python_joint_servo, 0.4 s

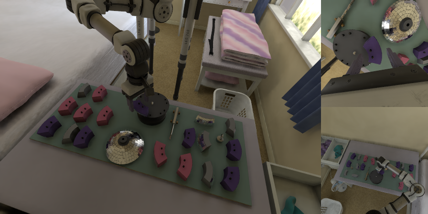R joints 50 100 -95 113 -83 81 2, 696 52 145, 2 0 -100, 87 -49 1, 68. Torso joints 632. Base. Camera 1068 210 604, -63 -12 -76, -26 96 7
arm.servo_j([0.872, 1.751, -1.650, 1.977, -1.449, 1.416, 0.035])
arm.gripper.move(0.068)
torso.move(0.632)
base.move(0.000, 0.000, 0.000)

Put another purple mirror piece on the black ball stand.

arm.servo_j([0.877, 1.766, -1.628, 1.977, -1.426, 1.431, 0.032])
